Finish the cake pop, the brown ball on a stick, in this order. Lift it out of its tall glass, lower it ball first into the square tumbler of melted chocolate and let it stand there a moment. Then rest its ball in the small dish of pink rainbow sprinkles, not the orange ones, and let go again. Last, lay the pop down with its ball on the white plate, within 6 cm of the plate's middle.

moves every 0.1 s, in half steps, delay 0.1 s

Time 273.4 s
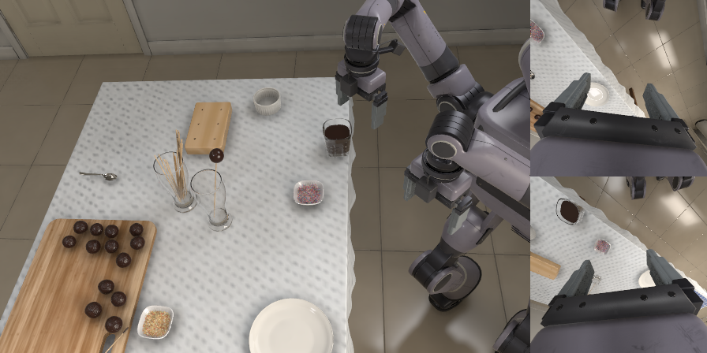C552 R526712457500600500564500423094e551682520 L552713389500600500563500423094e611690364

hold
R500496500 L500496500
R500484500e500484500 L500484500e500484500
R500468500e500466500 L500468500e499466498
R500454500e500454500 L500454500e500454500
R500446500e502452496 L500446500e499452508
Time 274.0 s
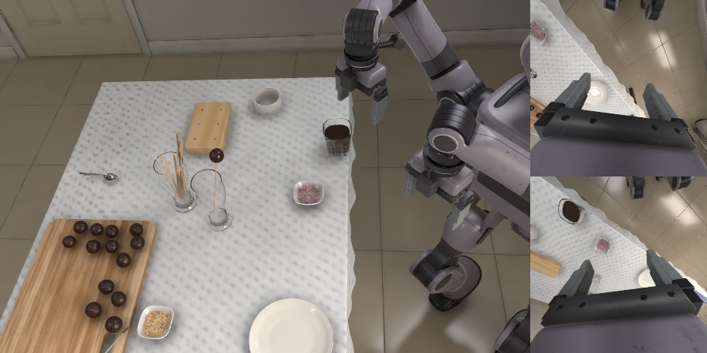C552 R526707457500600500564500423094e551678520 L552708389500600500563500423094e611687365

R500446500e502452496 L500446500e500452510
R500454500e502456499 L500454500e500456503
R500460500e498458501 L500460500e500458497
R500458500e500458500 L500458500e500458500
R500458500e500458500 L500458500e500458500
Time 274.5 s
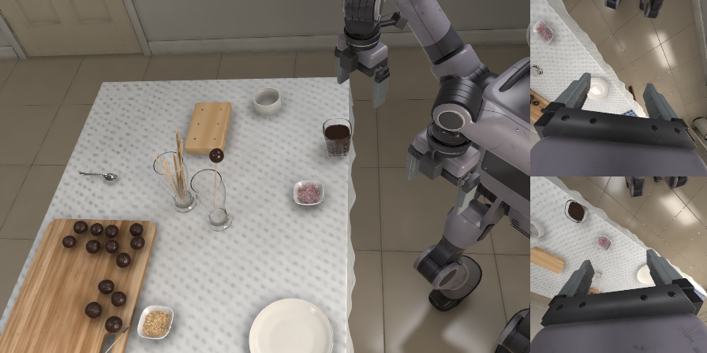C552 R526693457500600500564500423094e551664519 L552695389501600500563500423094e611672366

R500460500e500458500 L500460500e500460500
R500466500e498462501 L500464500e501460494
R500476500e497468505 L500476500e500466487
L500490500
R500498500
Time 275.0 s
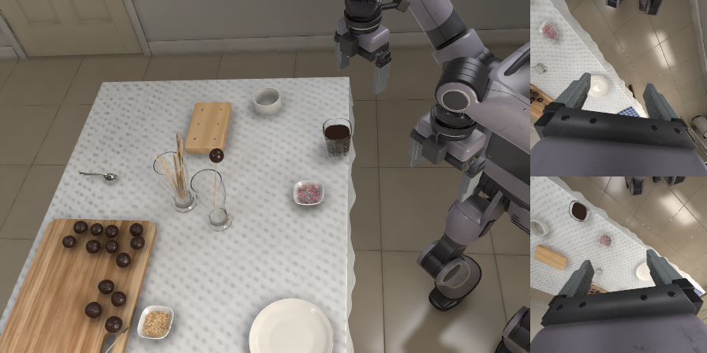C552 R526686457500600500564500423094e551656520 L552687389500600500563500423094e611664364

hold
hold
hold
R493510495495500504500
R481524490492500509497
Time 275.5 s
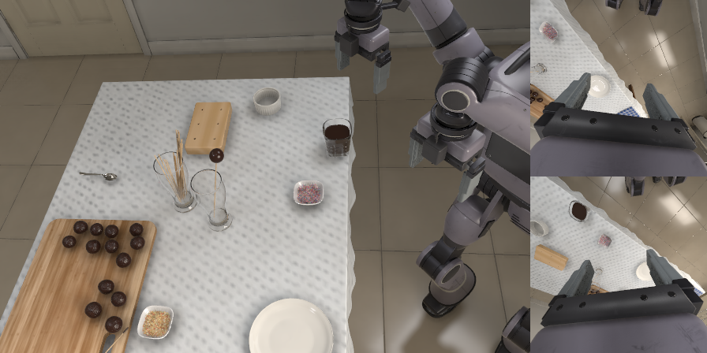C552 R526686457500600500564500423094e551656520 L552687389500600500563500423094e611664364

R466544481486500517507
R454560473479502525504
R446568469474502532500
R440568469471502534490
R439564467471500534494
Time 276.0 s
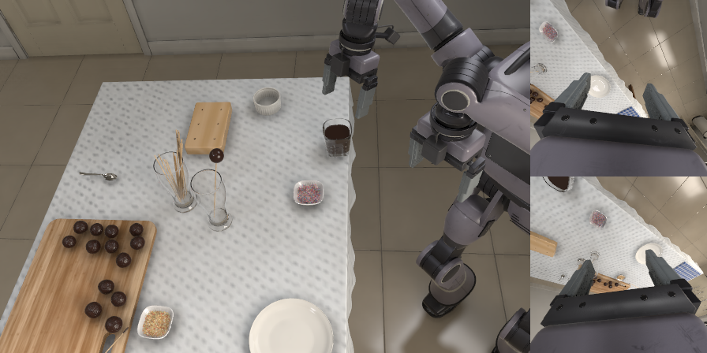C552 R514701450477595481563499422091e546667528 L552687389500600500563500423094e611664364

R440560469471500534491
R443554472471502534500
R446548472470502535495
R448542475470502535500
R451538478471500534490
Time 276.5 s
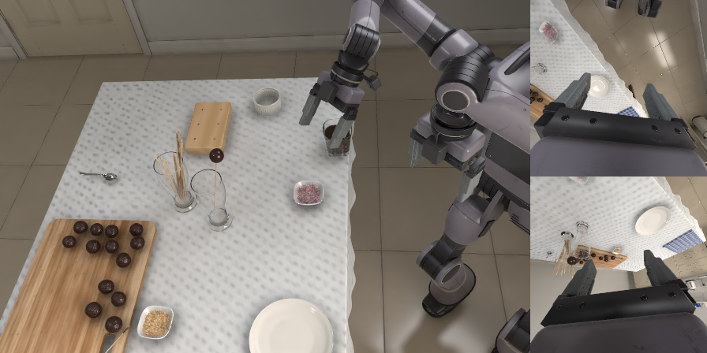C552 R499715443450576458563498422080e541688535 L552687389500600500563500423094e611664364

R456532482471500534497
R460528483471502534500e486686493
R464526488471502534500e510680481
R466524497473504533496e536658483
R470518501473504533500
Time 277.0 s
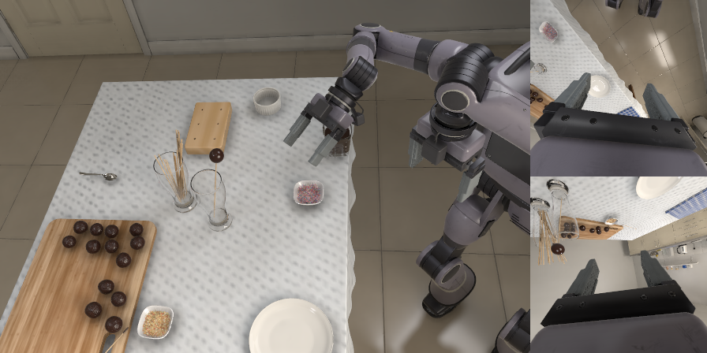C552 R489722438432545442564497423077e541730533 L552687389500600500563500423094e611664364

R471520506473502533491
R466524518479502528500
R456532531484502521496
R444540542489502515500
R431548552490500510495
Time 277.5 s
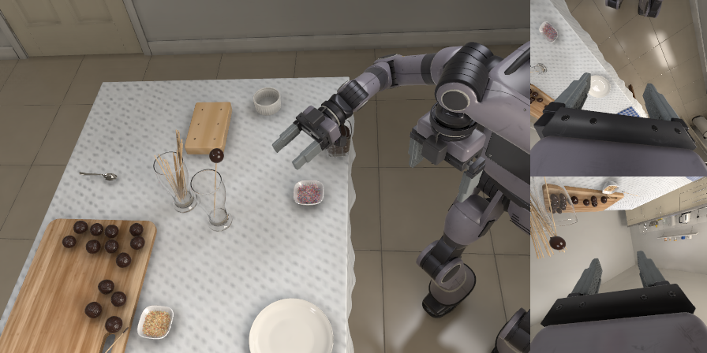C552 R480728442424518437563496423064e555749532 L552687389500600500563500423094e611664364

R425548554494500508500
R424548555494500508496
R425548557494500508500
R425548557495500507496
R430544553495500507500
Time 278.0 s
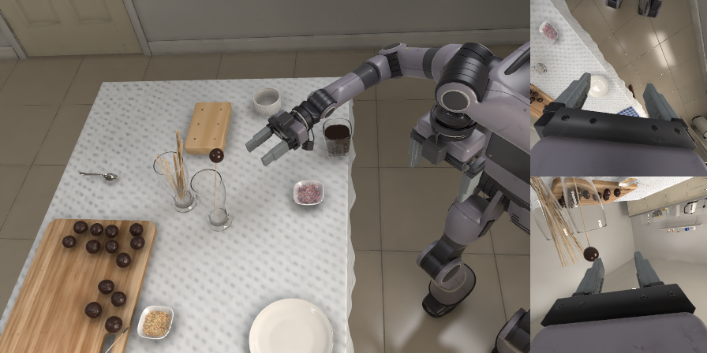C552 R460741457423509436563496423050e558745538 L552687389500600500563500423094e611664364

R439538545495500507500
R456528534
R469518523497500503500e481484495
R486508511e493502495
R495504504500502500500e500506497
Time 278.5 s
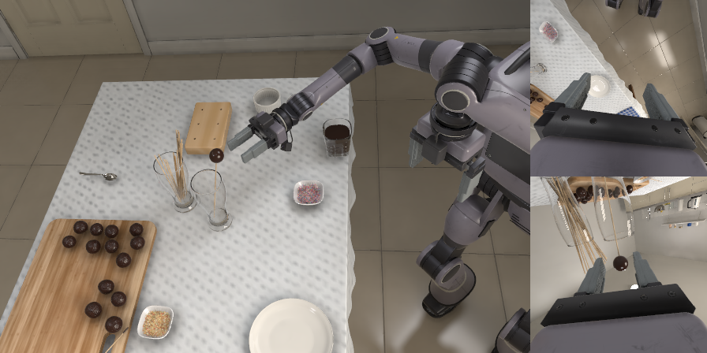C552 R447749466423503436564496423051e550733539 L552687389500600500563500423094e611664364

Re500500500
hold
hold
R493500495498500504503
R487500487495500507485
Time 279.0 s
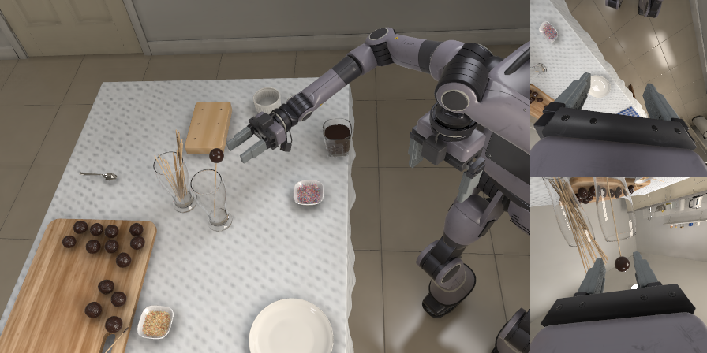C552 R447749466423503437563496423051e550733539 L552687389500600500563500423094e611664364

R474500478493500511500
R463500468491500515478
R458500462490500516500
R458500462490500513500
R465498467494500508500
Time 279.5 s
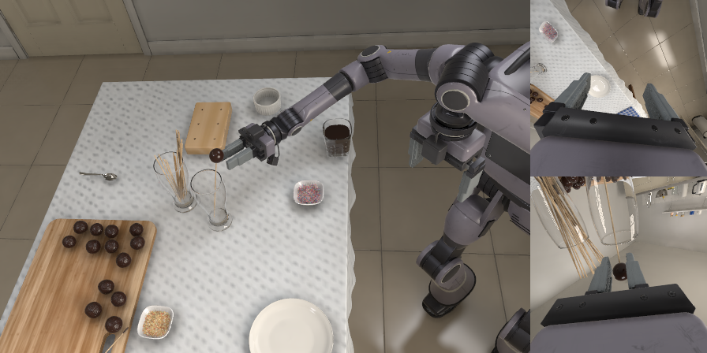C552 R438748458423488437563497423029e542741528 L552687389500600500563500423094e611664364

R474498475498500504500
R482498484
R488500492
R495500497
hold
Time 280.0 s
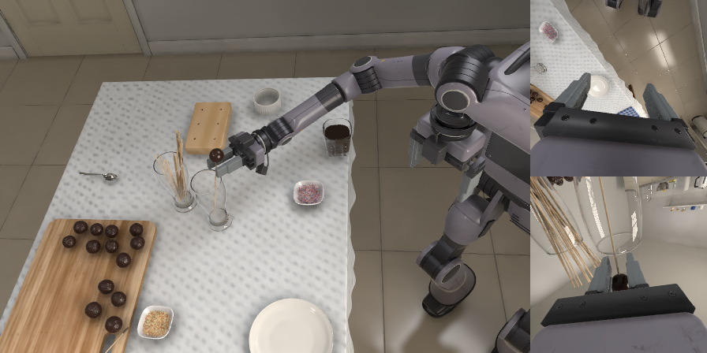C552 R433748454423486437563498423029e538742522 L552687389500600500563500423094e611664364

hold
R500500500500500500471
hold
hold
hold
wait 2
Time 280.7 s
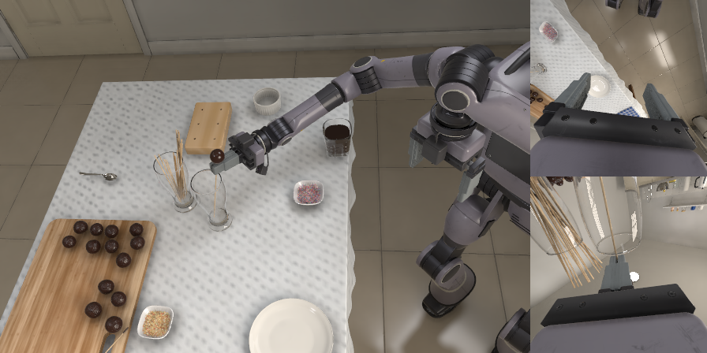C552 R433748454423486437563498423002e538742522 L552687389500600500563500423094e611664364

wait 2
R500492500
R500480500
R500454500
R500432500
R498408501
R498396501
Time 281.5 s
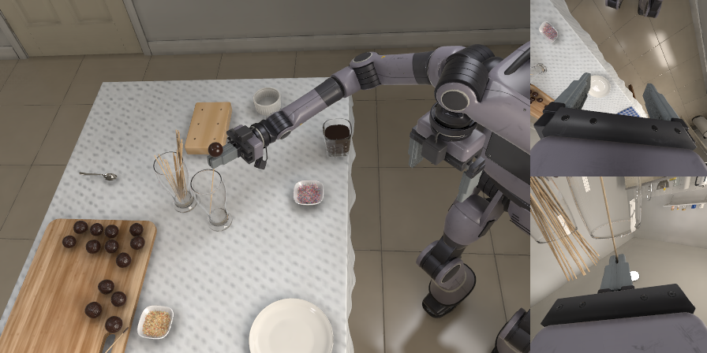C552 R433737454423486437563498423003e537737526 L552687389500600500563500423094e611664364

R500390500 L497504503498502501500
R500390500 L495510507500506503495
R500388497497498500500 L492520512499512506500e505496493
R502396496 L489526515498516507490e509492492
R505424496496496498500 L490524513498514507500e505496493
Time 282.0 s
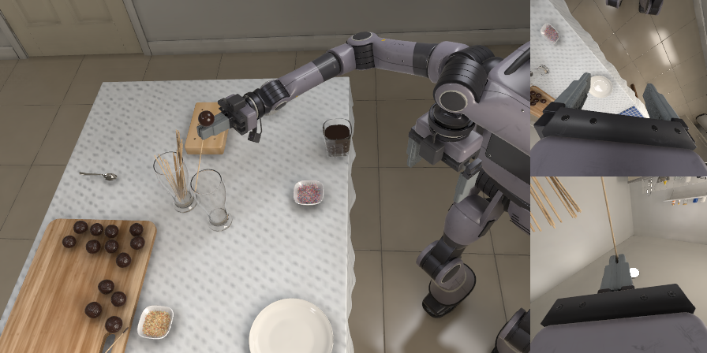C552 R433709454424486437564497423003e534721530 L551690391498600499559501419094e612663364

R506456495496494495500 L492520512499512506500e502502493
R505476493495494494500 L492518509498510504500
R508476494493494495500 L492516509498510504500
R509478492495492494500 L495516509498510504495
R511484491492490491500 L494516508499510506500
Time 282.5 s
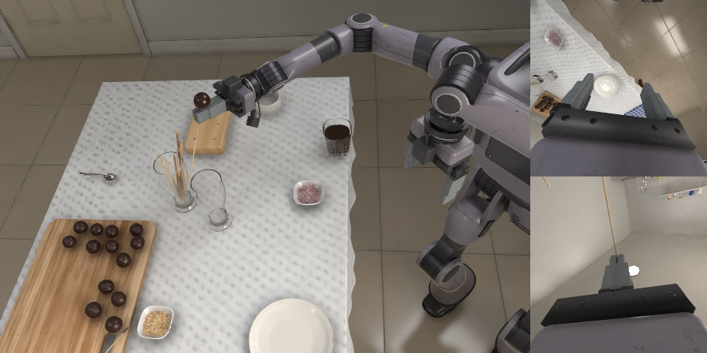C552 R435698453426487434567491427002e534711531 L549695394493600498550502413079e612664362

R514490491490486488500 L492518509499510506500
R517500489489484486500 L492518512499510506500
R518500488487486485500 L492518512498510504495
R525504480485482479500 L490522513498512504500
R534506472481476474500 L488530517498516507500
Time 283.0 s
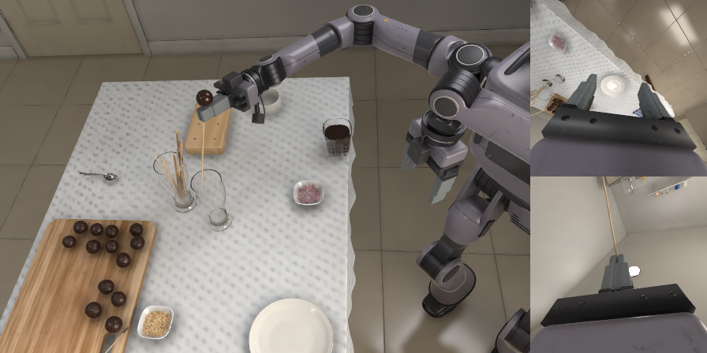C552 R439697450433488427573476436002e535708532 L547700396489599498541503409074e611666361

R541512468480474470500 L487534519498520510495
R546518467483474470500e505490503 L487532519498520510500
R547516466484474469500e504490505 L487532519498518507496
R549520465485474466500e503492503 L485534520496518508500
R558524460482470463500e501496502 L485538523498520510495
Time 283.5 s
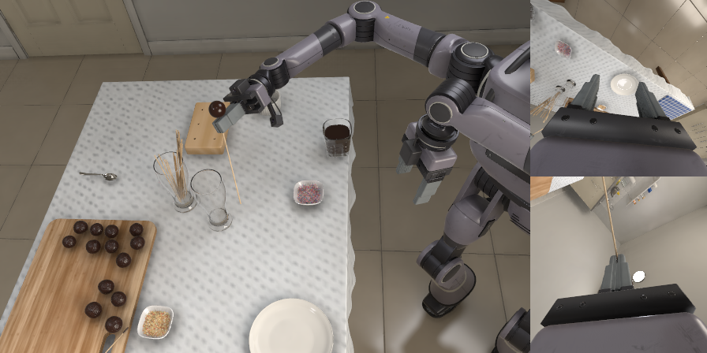C552 R450700442448492415575448460002e535705533 L543709401481598498525503403065e609669360

R562532456484470462500 L485538523498522510500
R565544454487470459500 L484538521498524510495
R567552452490470456500 L484540524496524511500
R568558454491470455500 L484540524497522513495
R571560451491470455500 L485538523498522510500
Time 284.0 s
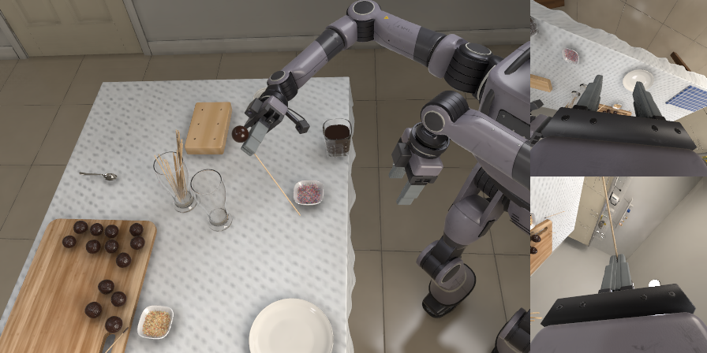C552 R467711430471496405556419486002e535706532 L539719407472596500505502400050e607674359

R570560453494470455500 L485534520498520510500
R571558454497472456500 L489526515498514507500
R570554455500472456500 L493516511498510504500
R566548458501474457500 L497506505
R559542462501476460500e479490471 Le500502500
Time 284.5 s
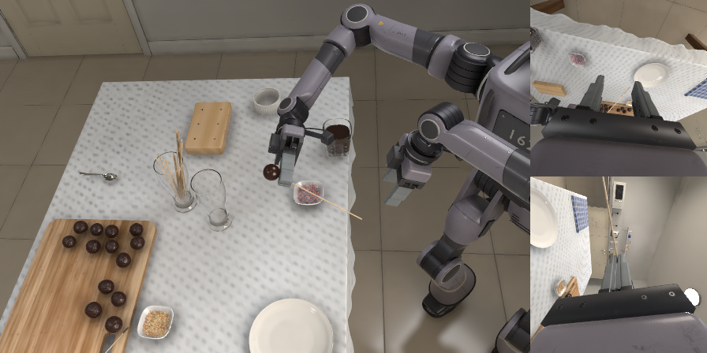C552 R484725419493499400524403499002e531706528 L536725412466594503491500400050e605677359

R547532469501482470500
R530518480502488480500 L500500500
R516512492501494489500
hold
hold
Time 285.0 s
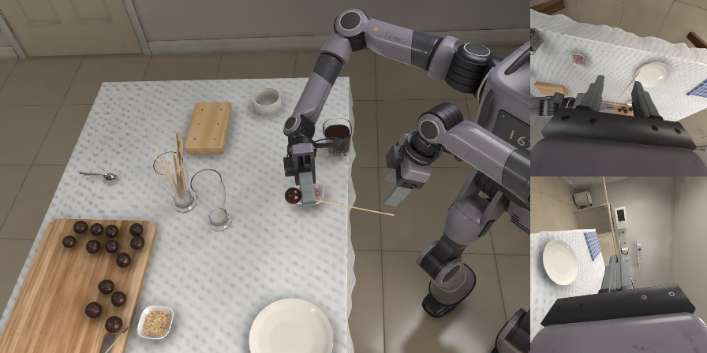C552 R494732413507500400500400500002e527704523 L536726412466594503490500400050e605677359

hold
L499500496500504500500
R500500500 L497502490500508500500
L496504480500514500500
L494506474500518500492
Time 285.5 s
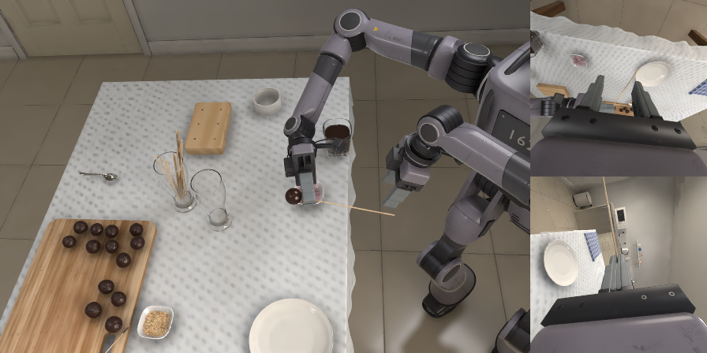C552 R494732413507500400500400500002e527704523 L536726410466594505485500401050e606678357

L491510471501520502500
L491518476500518500476
L489524483500512500500
L488528495500506500500
L489526499
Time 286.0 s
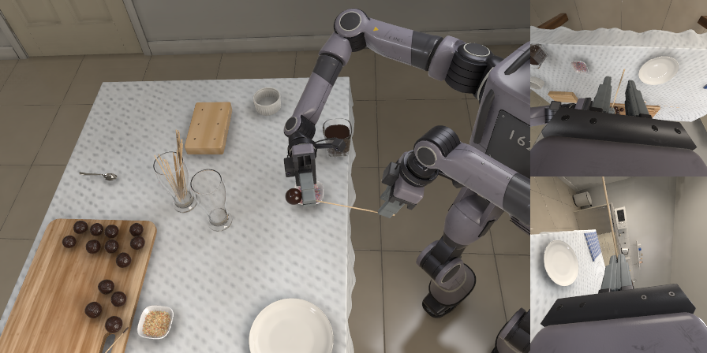C552 R494732413507500400500400500002e527704523 L533731405467594510472500404026e606683353

L491522502
L496516501
L498510501
L498504501
hold
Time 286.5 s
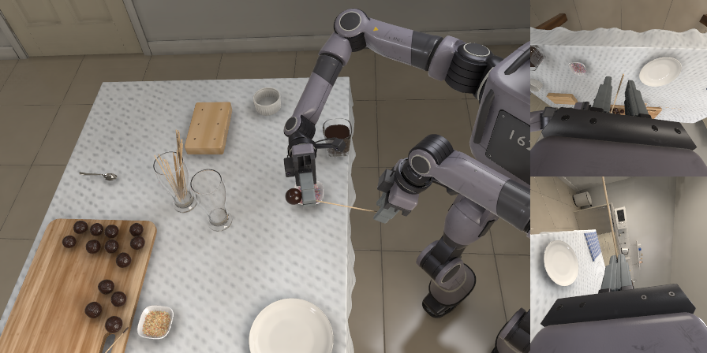C552 R494732413507500400500400500002e527704523 L532735405467594510472500404026e605685353

hold
L500500500500500500474
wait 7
R500500500500500500523
hold
hold
hold
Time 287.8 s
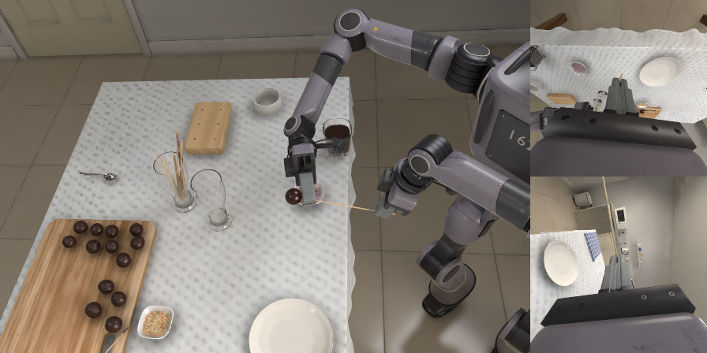C552 R494732413507500400500400500002e527704523 L532735405467594510472500404001e605685353

hold
hold
hold
hold
R503500497
R509500495500504500500
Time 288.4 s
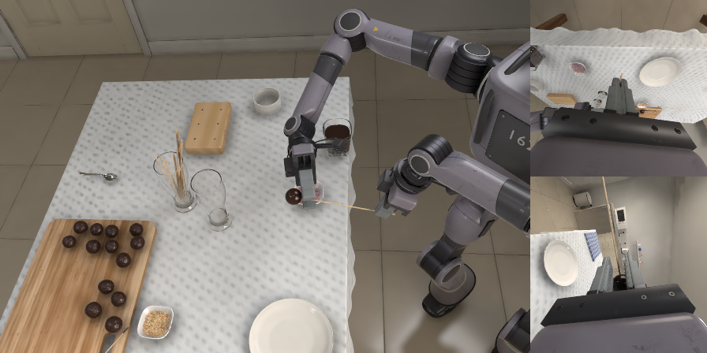C552 R495732413507500400500400500025e527704523 L532735405467594510472500404001e605685353

R521500491500512500500
R535498486500520500500
R543498486498522501500
R539500488500520500500
R535500489500518500500
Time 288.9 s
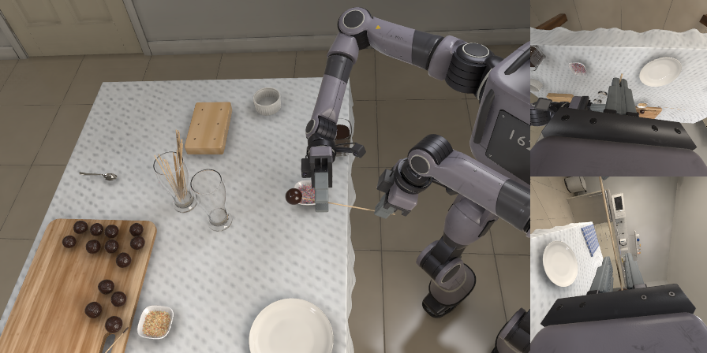C552 R502732410493500400500400500025e530707527 L532735405467594510472500404001e605685353

R535498489500516500500
R534498488498516501500
R532498489498516501500
R531500490500516500500
R526500491500514500500
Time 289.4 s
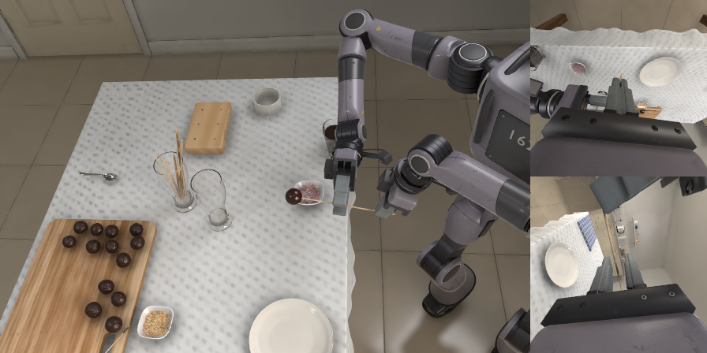C552 R512732407477499403500400501025e531709528 L532735405467594510472500404001e605685353

R519502492501510502500
R512502495501506502500
R504502499500504500500
hold
R500500500500500500476
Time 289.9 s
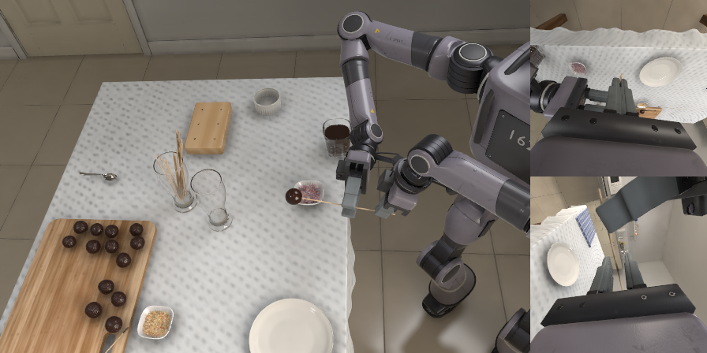C552 R514732406472500404500400500025e530710527 L532735405467594510472500404001e605685353

hold
hold
hold
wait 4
L500500500500500500540
L500500500500500500540
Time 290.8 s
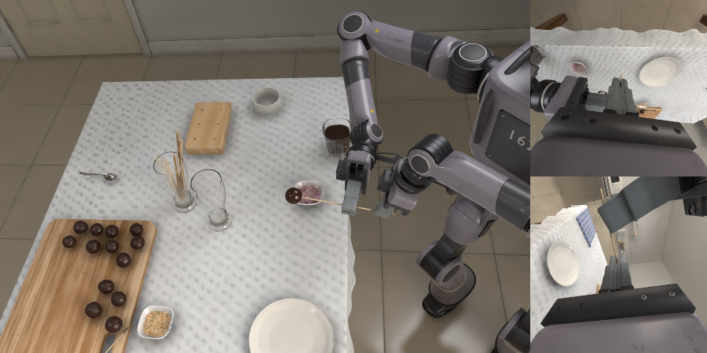C552 R514732406472500404501400500002e530709527 L532735405467594510472500404001e605685353

L500502500500500500540
L500502500500500500540
L500500500500500500519
hold
hold
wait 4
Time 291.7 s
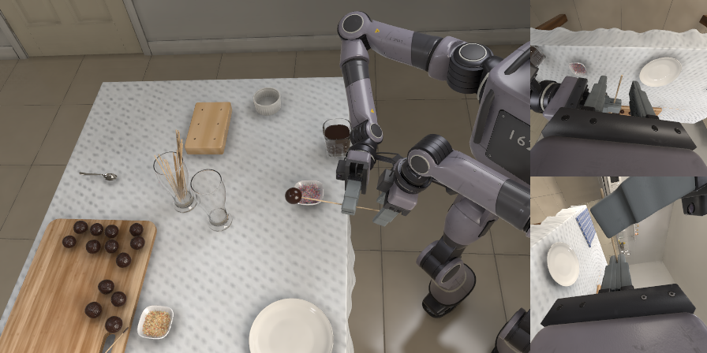C552 R514732406472500404500400500002e530709527 L532735405468594510472500404041e605685353

hold
hold
hold
L502496499
R500504500 L504488499
R501508502 L512472495
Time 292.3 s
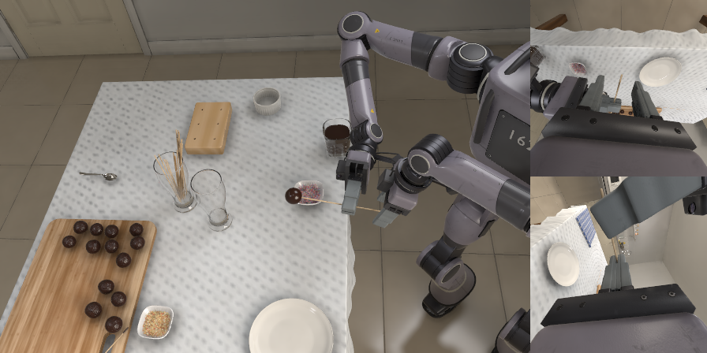C552 R514732406472500404500400500002e530710527 L532734405467594510472500404049e605685353

R501514507502498496500 L522454489
R504514517504496492500 L534440482500500500514
R509508536509494485500 L547436469
R513504547512492480500 L549446465
R508500532 L531470477500500500500
